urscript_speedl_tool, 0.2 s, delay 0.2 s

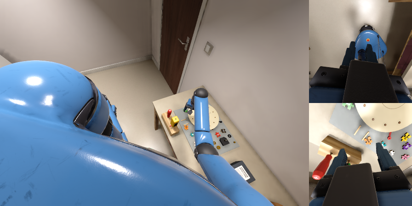R 269 749 380, 0 100 0, 91 0 -41, 72. L -303 744 336, 0 100 0, 99 0 15, 26. Base. Camera 938, 0 85 52, 100 0 0

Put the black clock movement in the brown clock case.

speedl(in_tool([-0.048, 0.220, 0.072, 0.02, 0.00, -0.55]), a=5) # right
rq_move(60) # right
speedl(in_tool([0.000, 0.000, 0.000, 0.00, 0.00, 0.00]), a=5) # left
rq_move(184) # left
set_base([0.000, 0.000, 0.00])
